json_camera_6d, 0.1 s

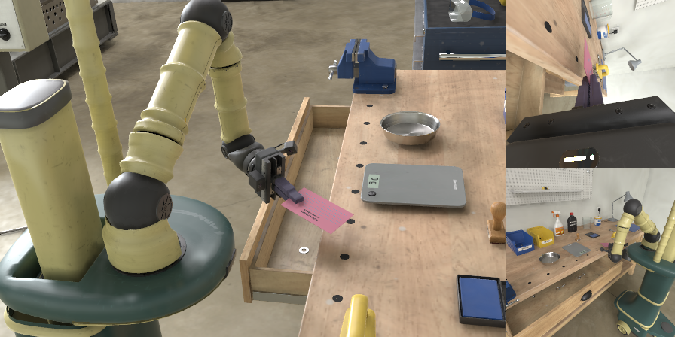R 88 64 1237, 55 52 -66, 1 -79 -61, 1. Camera 894, -8 -87 -49
{"arm": {"position": [0.088, 0.064, 1.237], "rotation": [0.838, -0.330, 0.434, 0.007, -0.790, -0.613], "gripper": 0.001}}

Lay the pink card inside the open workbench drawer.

{"arm": {"position": [0.080, 0.030, 1.261], "rotation": [0.912, -0.267, 0.311, -0.004, -0.764, -0.645], "gripper": 0.000}}
